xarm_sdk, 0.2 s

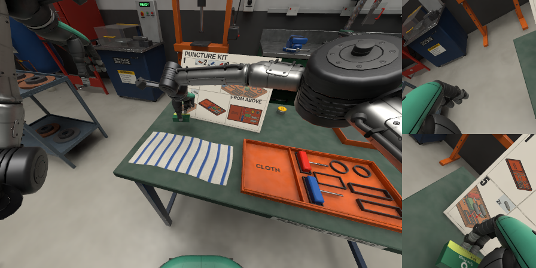R 623 82 929, 0 0 -100, 99 -11 0, 28, tips 14 24 124, 25 66 126, 6 67 125, -10 43 55, -22 42 51. L 579 324 1112, 0 0 -100, -98 -17 0, 96, tips 15 12 123, 21 -106 124, 4 -106 125, -13 -107 122, -28 -104 102. Base. Head 0 34. Camera 161 0 1263, 72 0 -69, 0 -100 0
right.set_servo_cartesian([622.8, 81.6, 929.2, 179.8, 0.0, 83.4])
right.set_gripper_position(248)
right.move_thumb(14.2, 23.8, 124.2)
right.move_index(24.5, 66.3, 125.6)
right.move_middle(5.9, 67.5, 125.0)
right.move_ring(-10.0, 43.3, 55.5)
right.move_little(-21.8, 41.8, 50.7)
left.set_servo_cartesian([578.8, 324.3, 1112.1, 179.9, -0.1, -80.0])
left.set_gripper_position(850)
left.move_thumb(15.0, 12.0, 123.1)
left.move_index(21.1, -105.7, 124.2)
left.move_middle(4.0, -106.3, 125.3)
left.move_ring(-12.5, -106.9, 121.5)
left.move_little(-28.1, -104.4, 102.2)
base.move(0.0, 0.0, 0.0)
head.move(0.1, 34.4)

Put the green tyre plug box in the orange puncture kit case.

right.set_servo_cartesian([578.4, 94.5, 934.0, 179.9, 0.0, 87.6])
right.set_gripper_position(118)
right.move_thumb(17.7, 54.5, 114.1)
right.move_index(22.1, 50.3, 120.3)
right.move_middle(5.3, 54.6, 120.2)
right.move_ring(-10.1, 43.6, 55.3)
right.move_little(-21.2, 41.0, 51.3)
left.set_servo_cartesian([578.1, 324.1, 1112.6, 180.0, -0.1, -80.0])
head.move(0.1, 34.2)
